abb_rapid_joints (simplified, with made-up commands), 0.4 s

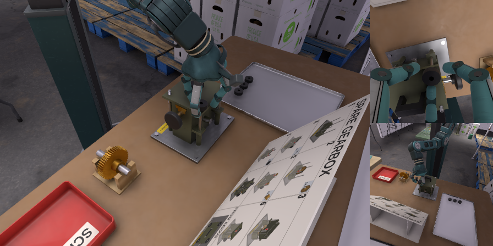R joints 76 26 70 39 -86 105, 256 -431 162, 0 0 -100, -100 1 0, 46, tips 0 -32 152, 27 16 152, -27 15 152. Torso joints 817. Base. Camera 120 -893 571, 14 69 -70, 98 -19 1
MoveAbsJ [76.3,25.9,70.1,38.8,-85.9,104.8], v10, fine, tool0;
g_MoveTo 45.7;
Set_thumb [0.0,-31.5,152.4];
Set_index [27.1,15.6,152.4];
Set_middle [-26.6,15.4,152.3];
Set_torso [816.8];
Set_base [0.0,0.0,0.0];

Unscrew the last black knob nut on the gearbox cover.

MoveAbsJ [76.3,25.9,70.2,38.7,-86.1,104.5], v10, fine, tool0;
g_MoveTo 35.4;
Set_thumb [0.0,-24.0,152.4];
Set_index [20.6,12.1,152.4];
Set_middle [-20.1,11.9,152.3];
Set_base [0.2,0.0,0.0];
